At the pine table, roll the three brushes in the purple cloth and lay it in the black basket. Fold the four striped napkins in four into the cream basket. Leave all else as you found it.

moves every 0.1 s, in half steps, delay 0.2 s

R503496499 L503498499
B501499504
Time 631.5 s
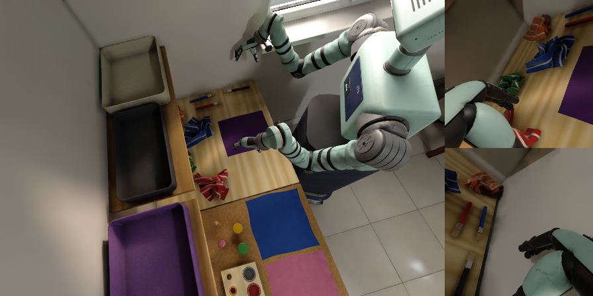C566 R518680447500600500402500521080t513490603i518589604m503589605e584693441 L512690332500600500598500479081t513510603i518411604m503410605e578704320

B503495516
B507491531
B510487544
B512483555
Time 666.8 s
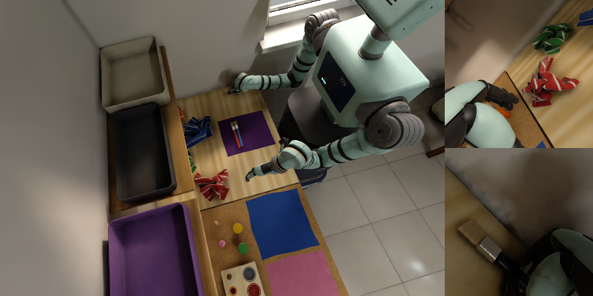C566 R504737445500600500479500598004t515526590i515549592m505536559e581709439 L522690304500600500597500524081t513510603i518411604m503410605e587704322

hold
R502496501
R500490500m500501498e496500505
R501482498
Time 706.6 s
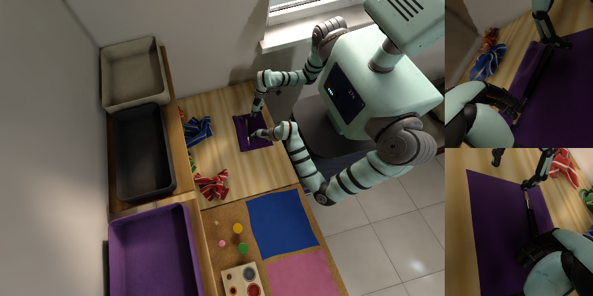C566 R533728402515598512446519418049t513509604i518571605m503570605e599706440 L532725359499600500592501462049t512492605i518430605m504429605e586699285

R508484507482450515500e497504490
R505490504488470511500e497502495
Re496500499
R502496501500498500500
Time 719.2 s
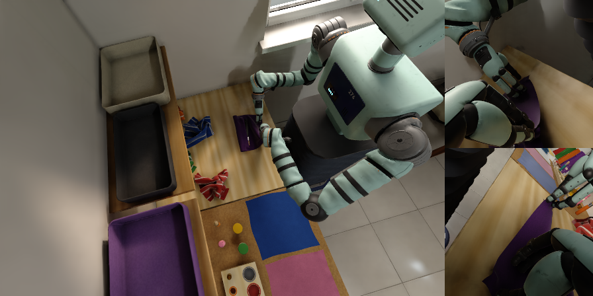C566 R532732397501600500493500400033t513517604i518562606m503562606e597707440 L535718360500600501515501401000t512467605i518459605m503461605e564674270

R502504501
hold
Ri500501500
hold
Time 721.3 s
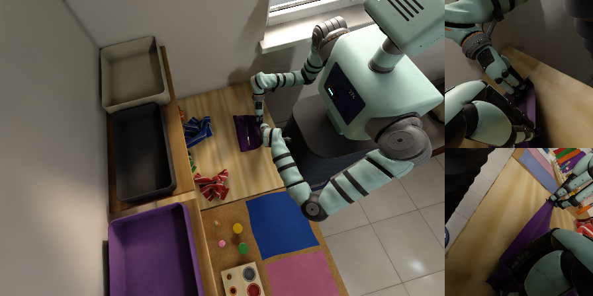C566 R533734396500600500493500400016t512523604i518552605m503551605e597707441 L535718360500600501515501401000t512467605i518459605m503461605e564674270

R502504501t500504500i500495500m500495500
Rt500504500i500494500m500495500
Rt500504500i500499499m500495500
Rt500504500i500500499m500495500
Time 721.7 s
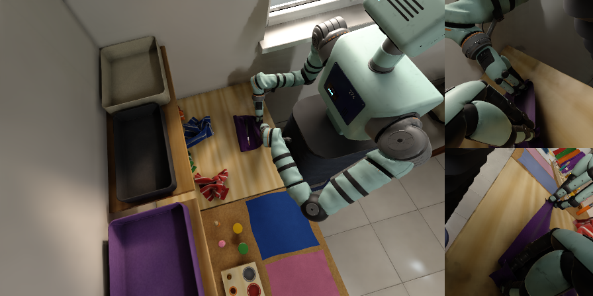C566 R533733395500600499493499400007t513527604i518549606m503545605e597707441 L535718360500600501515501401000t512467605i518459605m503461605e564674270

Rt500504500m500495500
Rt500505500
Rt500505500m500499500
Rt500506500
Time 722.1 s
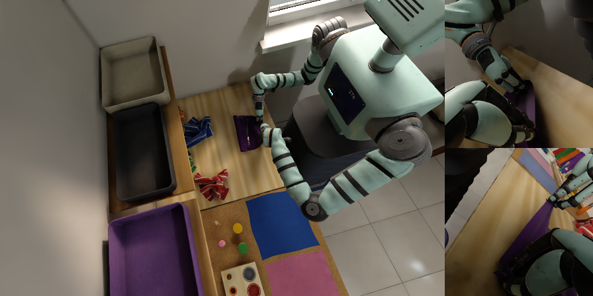C566 R533733395500600499493499400000t513531604i518549605m503540605e597707441 L535718360500600501515501401000t512467605i518459605m503461605e564674270

Rt500505499i500498500m500497499
Rt501513495i500492498m501494498
Rt503523489i499485494m501490495
R499500502t504530483i499482491m502488493
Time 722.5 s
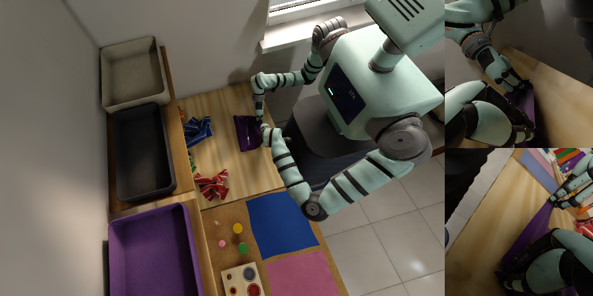C566 R533733396500600500493500400000t513533606i518548605m503540606e597707441 L535718360500600501515501401000t512467605i518459605m503461605e564674270

R499494504
R499490504t503529484
R499484502
R497482501
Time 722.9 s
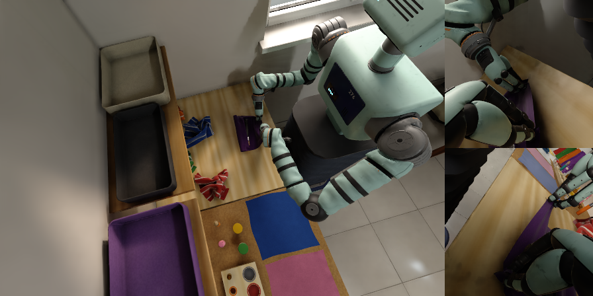C566 R532733396500600500493500400000t513535605i517546605m503539606e597707441 L535718360500600501515501401000t512467605i518459605m503461605e564674270

R497484501
R495480503
R490472505
R485468506e471498511
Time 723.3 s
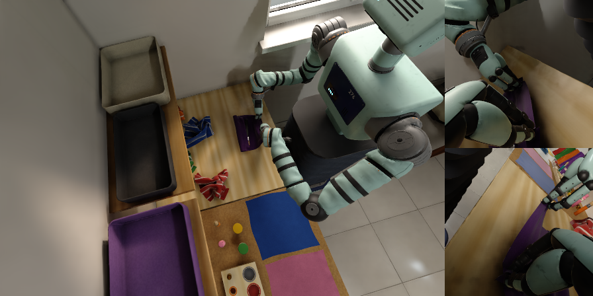C566 R531730396500600500493500400000t512535605i516546605m503539605e595706443 L535718360500600501515501401000t512467605i518459605m503461605e564674270

R484468503
R486468504
R486468504
R491476501
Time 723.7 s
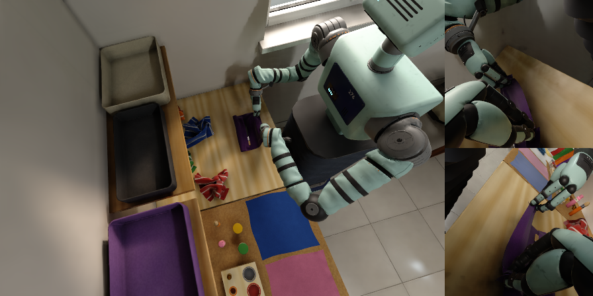C566 R528724397500600500493500400000t512535605i516546605m503539605e589705446 L535718360500600501515501401000t512467605i518459605m503461605e564674270

hold
R502496501
hold
hold
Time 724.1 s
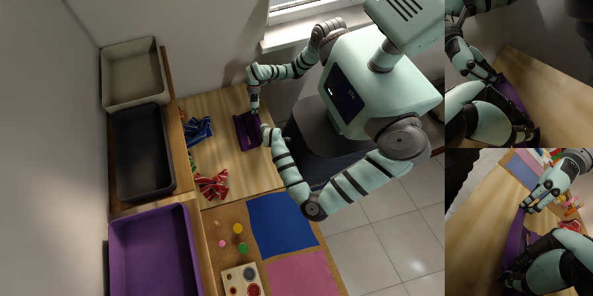C566 R526720398500600500493500400000t512535605i516546605m503539605e584704449 L535718361500600501515501401000t512467605i518459605m503461605e564674270

hold
R500496500 L501496498
R491490497500502500500 L491490497500498500500
R480484495 L480484495500494500500
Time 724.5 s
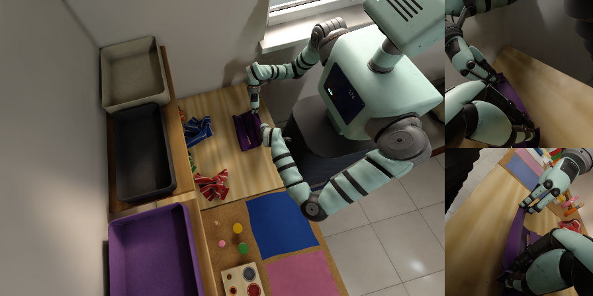C566 R526720398500600500493500400000t512535605i516546605m503539605e584704450 L535718360500600501515501401000t512467605i518459605m503461605e564674270

R476482496500502500500 L477482494500492500500
R476482496499504502500e471498492 L477482492500492500500
R477482494e473498491 L477482492500492500500
R477482494500504500500e470496496 L477480494500492500500
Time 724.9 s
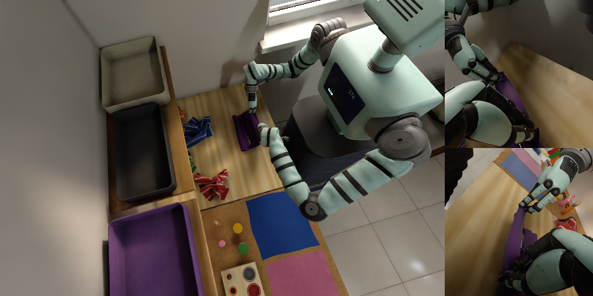C566 R522717397501600499491500400000t512535605i516546605m503539605e579703450 L531715360500600501519501402000t512467605i518459605m503461605e562672270

R477486494500506500500e472496495 L475486494499494502500
R475492494502506501500e476498490 L473492491499494502500
R475494494502506501500 L473494491500492500500
R475494494499506502500 L473494491500492500500
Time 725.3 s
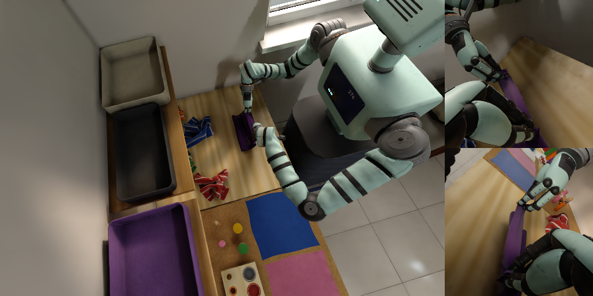C566 R516714396501600499488499401000t512535604i516546605m503539605e573702449 L525712358500600501524501403000t512466605i518459605m503461605e560670270

R475494494499506502500 L475494492500492500500
R477496494500506500500 L475494492500492500500
R477502494500506500500 L475500494499492502500
R477506492499506502500 L475506494499492502500
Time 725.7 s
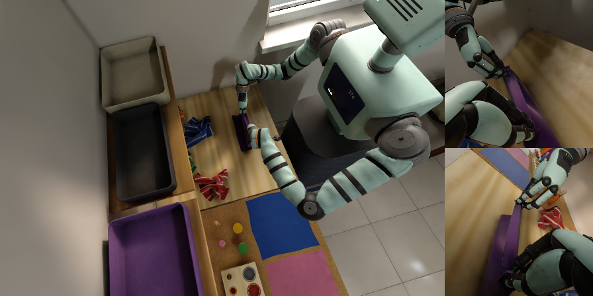C566 R510714394500600499484500401000t512535604i516546605m503539605e568702447 L519711357500600501530501405000t512466605i519459605m503461605e559669270

R477506492499506502500e489506475 L475508492500492500500
R477506494502506501500e489504477 L475508492500492500500
R477506494502506501500 L477508492499492502500
R479506495499506502500 L477506492499492502500
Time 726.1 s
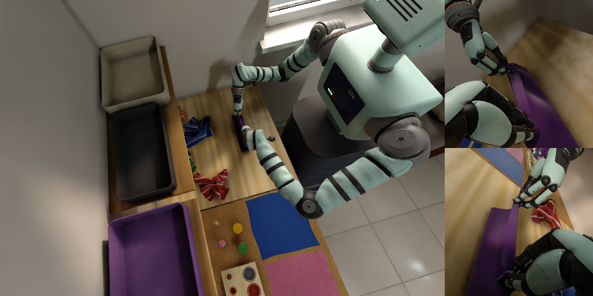C566 R504715393501600499479499402000t512535604i516546605m503539605e565702443 L513713355500600501536500407000t512466605i519459605m503461605e558669272

R482510496499506502500 L481510494500492500500
R485512495500508500500 L485514495500494500500
R485514495502508501500 L485516495499494502500
R484514497501506503500 L485516495499492502500
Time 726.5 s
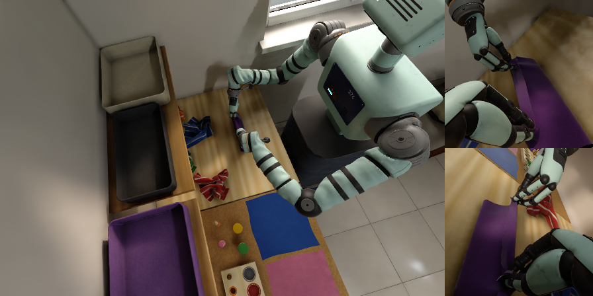C566 R499718392500600499475499403000t512535604i516546605m503539605e563702440 L507715354500600500541500409000t512466605i519459605m503461605e558669273

R486514497499506502500 L485516495500492500500
R489512496500506500500 L487516496500492500500
R492506497 L492508497
hold
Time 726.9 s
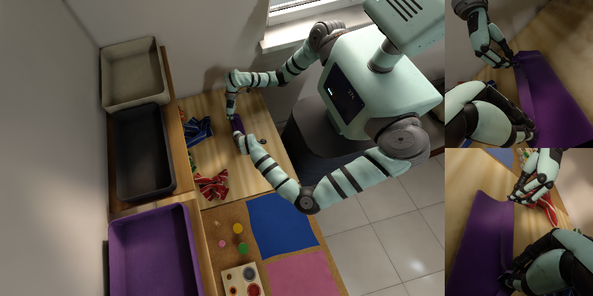C566 R496722391500600499470499405000t512535604i516546605m503539605e563703437 L503720353500600500546500411000t512466605i519459605m503461605e558671275

hold
hold
hold
hold
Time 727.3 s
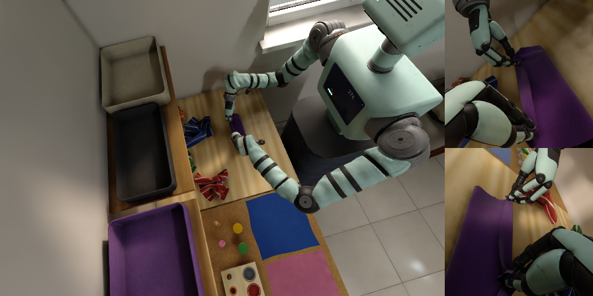C566 R494723390500600500469500405000t512535604i516546605m503539605e562703436 L502721353500600500548500412000t512466605i519459605m503461605e558672276

hold
hold
hold
hold
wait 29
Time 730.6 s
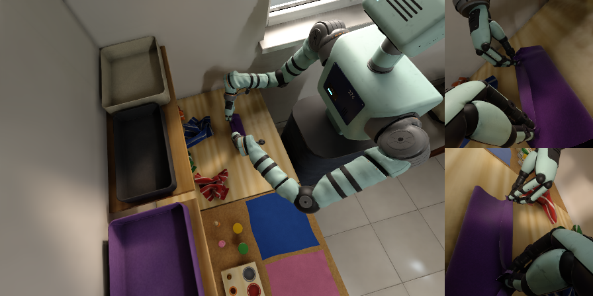C566 R494723390500600500469500405000t512535604i516546605m503539605e563703436 L502721353500600500548500412000t513466605i519459605m503461605e558672276

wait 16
R496500499501502498500e491500489 L497500497501496496500
R490504499502502494500 L491504495503492492500
R487506496503502491500 L487506496501492492500
R487506496503504491500 L487506496501494492500
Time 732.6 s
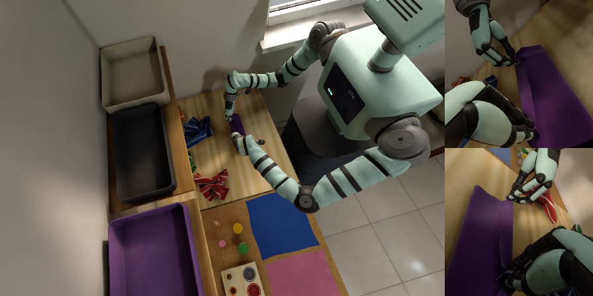C566 R494723390501600500468500405000t512535604i516546605m503539605e562703435 L502721353501600501549500413000t513466605i519459605m503461605e558672276

R488504498503504492500 L489506494503492492500
R488504498503504492500 L489506494503492492500
R487506496503504491500 L489510494501494490500
R486508497504502489500 L487512496502494488500
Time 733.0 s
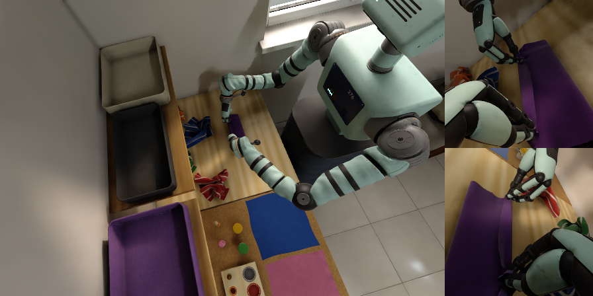C566 R491725390508600501466504406000t512535604i516546605m503539605e558702434 L499723352508600502554498416000t513466605i519459605m503461605e557671279

R486510497504502489500 L485510495502496488500
R487508496504502489500 L487508496502496488500
R492502497 L494504498
R500498500501500498500
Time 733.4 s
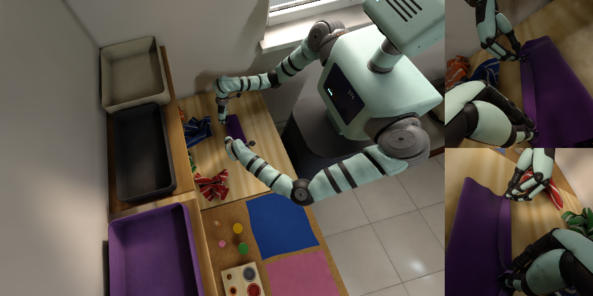C566 R488728389517598504465510407000t512535604i516546605m503539605e552699432 L496726351517598504557494418000t513466605i519459605m503461605e555671283

L503496499500500500500
hold
hold
hold
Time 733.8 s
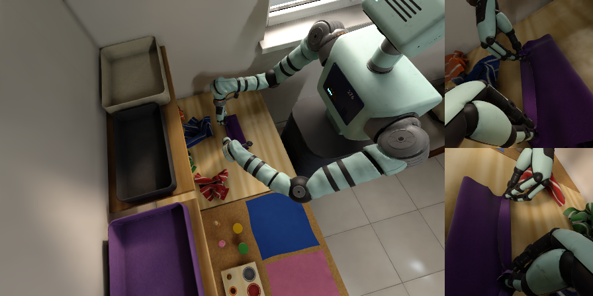C566 R487728389521598504465512407000t512535604i516546605m503539605e550698431 L494727351520598505557493418000t513466605i519459605m503461605e554671285

hold
hold
hold
hold
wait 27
